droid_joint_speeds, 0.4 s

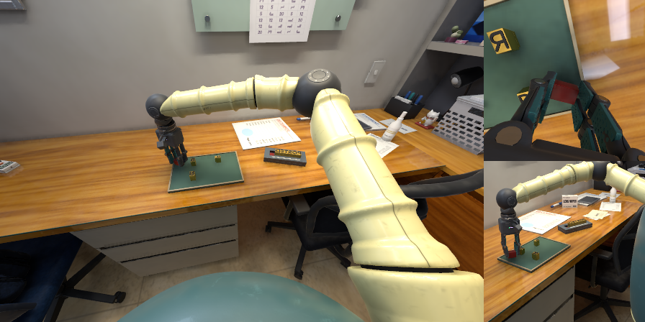R joints 109 -1 78 86 110 79 -77, 653 295 52, 0 1 -100, 32 95 1, 35. Torso joints 425. Camera 134 3 511, 74 2 -67, 3 -100 0

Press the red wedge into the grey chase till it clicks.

[0.13, 0.17, 0.05, 0.08, 0.12, 0.09, 0.22, 1.00, 0.000]
